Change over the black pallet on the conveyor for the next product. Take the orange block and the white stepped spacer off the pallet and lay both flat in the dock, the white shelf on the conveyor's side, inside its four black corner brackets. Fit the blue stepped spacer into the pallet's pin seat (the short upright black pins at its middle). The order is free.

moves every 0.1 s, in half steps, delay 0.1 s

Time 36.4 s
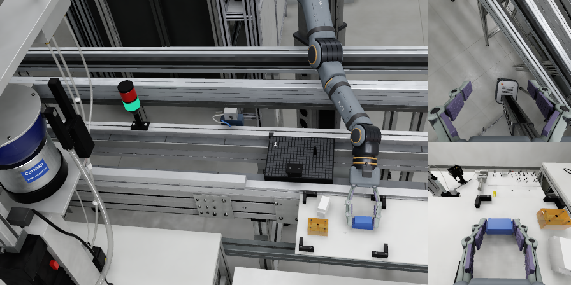C549 R560815438485557419402500518053e551772564 L707735642513594467427487432106e690711736

R496496503
R496486503
R496472503500500500490
R498454502
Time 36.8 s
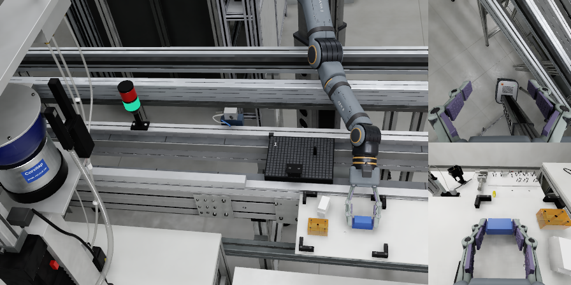C549 R559814438485557419402500518053e551772564 L707735642513594467427487432106e690711736

R499444504
R499446504
R499454504
R498470502
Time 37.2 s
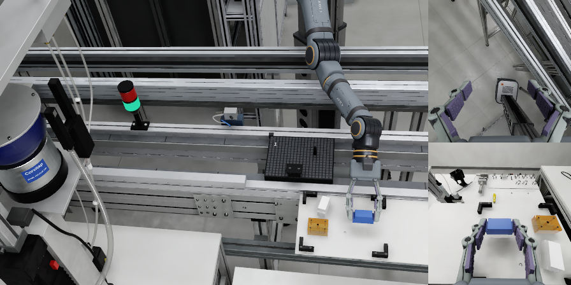C549 R559806439485557419402500518053e549773564 L707735642513594468427487432106e690711736

hold
hold
hold
hold
R491492518
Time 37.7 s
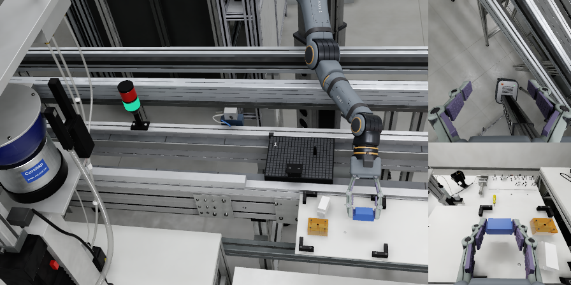C549 R559804438485557419402500518053e549772564 L707735642513594468427487432106e690711736

R484486534
R471478560
R461474583
R452470603
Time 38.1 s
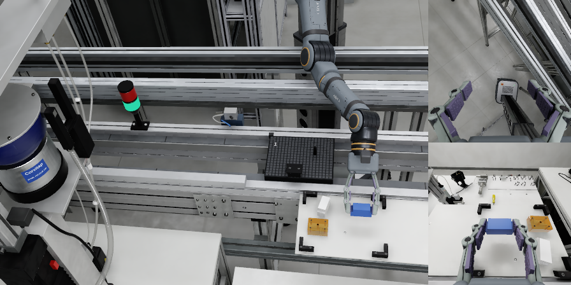C549 R557802444485557419402500518053e540780569 L707735642513594468427487432106e690711736

R448472614502502500500
R445478620502508502500
R446486622502514502500
R446496624502522502500
